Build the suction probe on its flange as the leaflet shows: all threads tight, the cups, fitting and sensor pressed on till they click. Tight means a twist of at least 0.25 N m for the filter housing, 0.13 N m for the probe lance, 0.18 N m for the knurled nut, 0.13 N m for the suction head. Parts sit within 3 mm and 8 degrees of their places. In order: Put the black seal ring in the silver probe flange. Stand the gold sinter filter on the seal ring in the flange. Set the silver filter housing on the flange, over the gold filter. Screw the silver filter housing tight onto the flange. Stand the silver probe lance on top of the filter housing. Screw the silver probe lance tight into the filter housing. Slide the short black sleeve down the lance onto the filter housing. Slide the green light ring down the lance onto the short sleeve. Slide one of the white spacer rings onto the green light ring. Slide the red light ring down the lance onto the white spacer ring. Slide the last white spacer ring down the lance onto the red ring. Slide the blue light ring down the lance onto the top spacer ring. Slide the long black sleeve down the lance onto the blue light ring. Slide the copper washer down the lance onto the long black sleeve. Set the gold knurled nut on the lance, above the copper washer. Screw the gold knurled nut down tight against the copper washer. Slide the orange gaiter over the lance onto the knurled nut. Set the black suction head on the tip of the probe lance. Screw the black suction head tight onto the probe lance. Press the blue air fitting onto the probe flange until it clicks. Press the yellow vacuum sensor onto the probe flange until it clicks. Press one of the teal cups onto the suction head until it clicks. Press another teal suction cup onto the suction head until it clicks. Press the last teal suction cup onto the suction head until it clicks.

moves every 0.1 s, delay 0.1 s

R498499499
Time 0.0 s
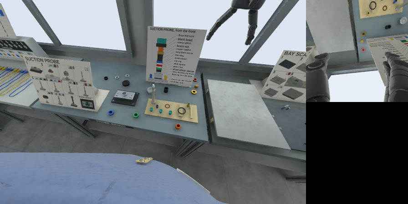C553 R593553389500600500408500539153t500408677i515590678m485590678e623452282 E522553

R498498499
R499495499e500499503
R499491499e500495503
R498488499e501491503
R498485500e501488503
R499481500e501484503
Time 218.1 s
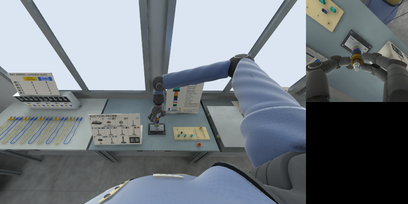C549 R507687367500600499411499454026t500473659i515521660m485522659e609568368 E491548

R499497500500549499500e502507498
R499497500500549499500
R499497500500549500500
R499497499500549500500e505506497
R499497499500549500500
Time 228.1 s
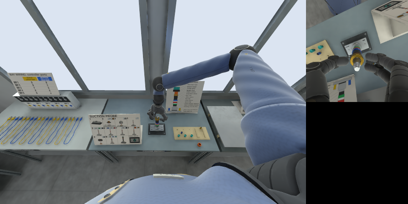C549 R507687367500600500407500536041t500468658i515530660m485531660e605558370 E491548

R499499499500453500500e498490501
R499498499500455500500m500499500
R499498499500454500500
R499498499500453500500
R499498499501452500500
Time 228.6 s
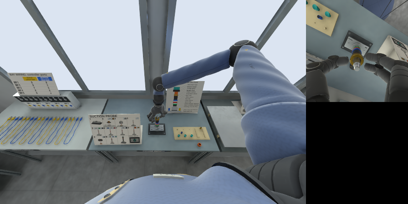C549 R507687367500600500412499453040t500468658i515530660m485530660e603553371 E491548

R500499499501451500500
R499500498500451500500
R499499499500452500500
R498498499501452500500
R499498499501451500500e496491501
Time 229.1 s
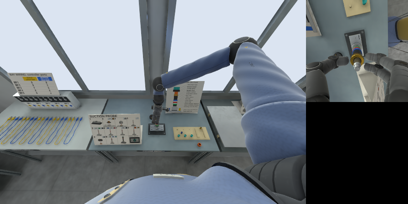C549 R507687367500600500481500402040t500468658i515530660m485530660e602550371 E491548

R499499498500450499500
R499499498500450500500e496489501
R499498499500450500500
R499498499500450500500
R499499498500449500500e496489501
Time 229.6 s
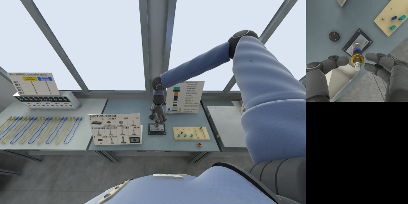C549 R507687367500600500566500425040t500468658i515530660m485530660e598544372 E491548

R499499499500449500500
R499498499501449500500e494487501
R499499498500449500500
R500498498500449500500
R499499498500449500500e493488501
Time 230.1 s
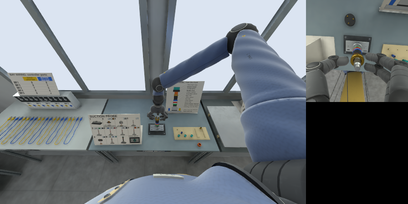C549 R507687367500600500600500509040t500468658i515530660m485530660e594538373 E491548

R500499498500450500500
R499498499500450500500t500505500i500496499m500496500
R500499499500449500500i500495499e494488500
R499499499500449500500t500505500i500495500m500495500
R499498498500461500500t500503500i500495500m500495500
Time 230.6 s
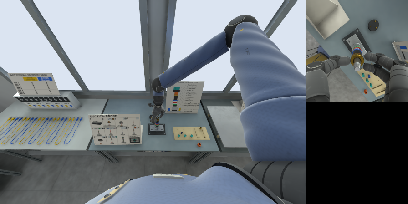C549 R507688366500600500553500585033t500472658i515527660m485527660e589532374 E491548

R499498499500480500500t500498500i500496500m500496500e506502499
Rt500497500i500495500m500495500e511511499
R500499499500501500500i500495500m500501500e512514499
R499499499500515500500t500501500i500501500m500499500e512514499
R499499498500534500500t500505499i500499499m500498499
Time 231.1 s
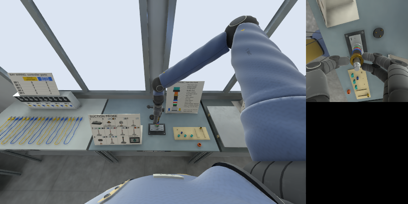C549 R507687367500600500531500595030t500470659i515521660m485523660e590532374 E491548

R499499498500547500500t500507497i500498498m500496498
R499499498500550500500t500507497i500496498m500495498e511514498
R498499499500551500500
R499499499500551500500t500506498i500494498m500495498
R499499499500550500500e509513498
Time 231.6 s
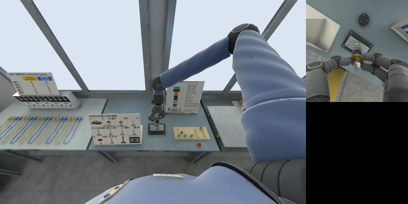C549 R507686367500600500592500540026t500474658i515522659m485522659e595538373 E491548

R499499499500551500500m500494498
R498499499500550499500t500506498
R498499499500551499500e507511499
R498499499500550500500i500494498
R499499499500550500500
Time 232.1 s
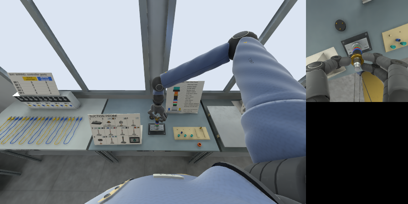C549 R507687367500600500587500450026t500474658i515522660m485522660e598545372 E491548

R499499499500550500500e508513497
R499499499500551500500
R499499499500551500500
R499499499500550499500e506512498
R499499499500550499500
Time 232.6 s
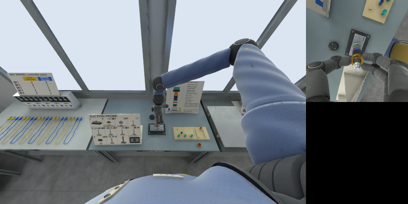C549 R507687367500600499513499401026t500474658i515522660m485522660e603552371 E491548

R498499499500549500500e505509498
R499499499501547500500
R499499499500546500500e501500499
R499499499500547500500
R499500499500549500500
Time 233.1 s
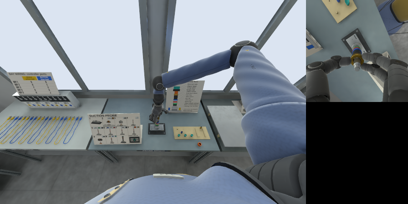C549 R507687367500600500432500426026t500474658i515522660m485522660e604555371 E491548

R499500499500550500500e506512497
R499500499500551500500
R499500499500551500500e504511497
R499500499500551500500
R499500498499550500500e504510497
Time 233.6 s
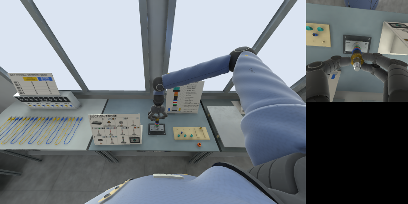C549 R507688367500600500400500509025t500474658i515522660m485522660e606561370 E491548

R499500498499549500500
R499500498500549500500
R499499498500549499500e504510498
R498499498500549499500
R498500498500546500500e504507498
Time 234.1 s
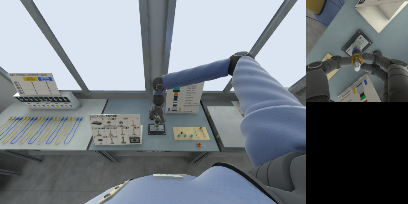C549 R507687367500600500445500583025t500474658i515521660m485522660e607565368 E491548

R499500498500531500500
hold
R498500498500502500500
hold
hold
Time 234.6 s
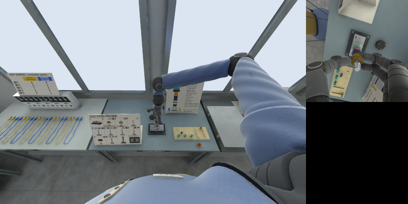C549 R507687367500600500479500598025t500474658i515521660m485522660e607566368 E491548

R499499499500500500500
Ri500493496
hold
hold
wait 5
R499499498500501500500t500503499i500497498m500498499
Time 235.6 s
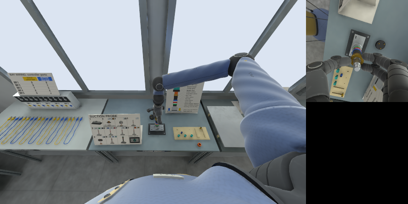C549 R507687367500600500479500598025t500474658i515521660m485522660e608566368 E491548

R498499498500502500500t500500499i500499500m500499500
R498500498500503500500t500498500i500501500m500501500
R499500499500500500500t500497500i500503500m500503500
R499499499500482500500t500496500i500505500m500504500
R499499499500463500500t500494501i500509500m500508500
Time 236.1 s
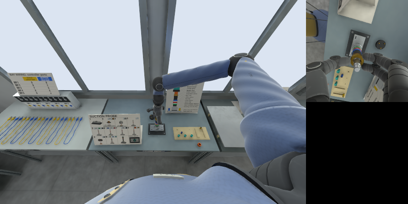C549 R507687366500600500478500598030t500471658i515523660m485524660e608567368 E491548

R499499499500453500500t500496501i500506500m500506500e499492501
R500499499500450500500t500499501i500504500
R500498499501450500500e499490501
R499498499501451500500t500501500
R499498499500450500500
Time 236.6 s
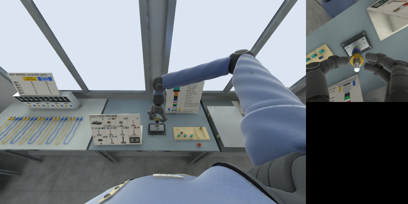C549 R507687367500600500412499547040t500468659i515530660m485530660e607563369 E491548

R500499498500450500500e497490501
R499499499500451500500
R499499499500451500500
R499499499500450500500e497492501
R499498499501451500500
